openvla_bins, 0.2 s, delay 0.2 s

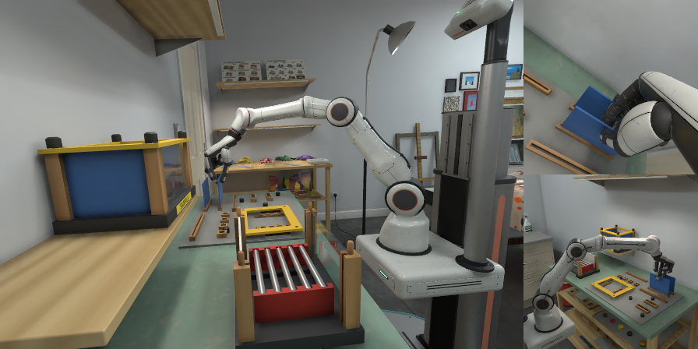R -188 20 1143, 5 98 17, -100 6 -6, 0, tips 21 54 176, 33 75 178, 9 75 177, -14 60 80, -31 59 73. Base. Camera 342, -5 -98 -18

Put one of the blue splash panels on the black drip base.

128 123 127 127 128 128 0 128 128 128 128 128 128 128 128 128 128 128 128 128 128 128 128 128 128
